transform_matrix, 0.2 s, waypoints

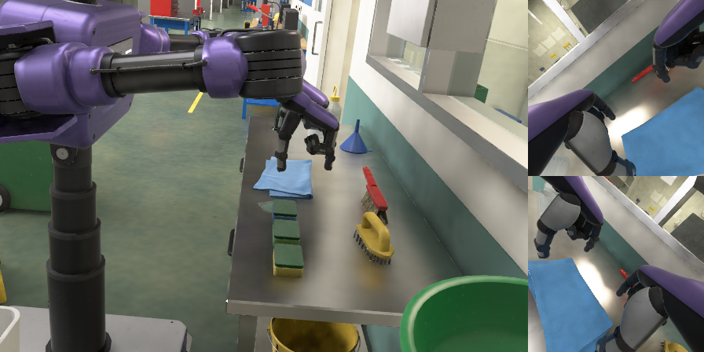R 688 87 961, -1 0 -100, 94 33 -1, 86, tips 26 6 218, 26 160 220, 11 76 130, -17 70 116, -38 68 105. L 701 345 958, -1 0 -100, -100 4 1, 86, tips 26 -6 218, 26 -161 220, 11 -76 130, -17 -70 116, -37 -69 104. Camera 522 -1350 1462, 3 93 -36, 100 0 9
right matrix: -0.330 0.944 -0.010 0.688 0.944 0.330 -0.003 0.087 0.001 -0.010 -1.000 0.961; gripper: 0.086; thumb: 0.026 0.006 0.218; index: 0.026 0.160 0.220; middle: 0.011 0.076 0.130; ring: -0.017 0.070 0.116; little: -0.038 0.068 0.105
left matrix: -0.041 -0.999 -0.009 0.701 -0.999 0.041 0.003 0.345 -0.003 0.009 -1.000 0.958; gripper: 0.086; thumb: 0.026 -0.006 0.218; index: 0.026 -0.161 0.220; middle: 0.011 -0.076 0.130; ring: -0.017 -0.070 0.116; little: -0.037 -0.069 0.104

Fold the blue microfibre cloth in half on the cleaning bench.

right matrix: -0.440 0.898 -0.010 0.672 0.898 0.440 0.004 0.092 0.008 -0.007 -1.000 0.959; gripper: 0.073; thumb: 0.026 0.016 0.218; index: 0.026 0.150 0.220; middle: 0.011 0.076 0.131; ring: -0.017 0.071 0.116; little: -0.037 0.068 0.105
left matrix: -0.053 -0.999 -0.007 0.693 -0.999 0.053 0.002 0.350 -0.002 0.007 -1.000 0.956; gripper: 0.072; thumb: 0.026 -0.017 0.218; index: 0.026 -0.150 0.220; middle: 0.011 -0.076 0.131; ring: -0.018 -0.070 0.116; little: -0.037 -0.069 0.105
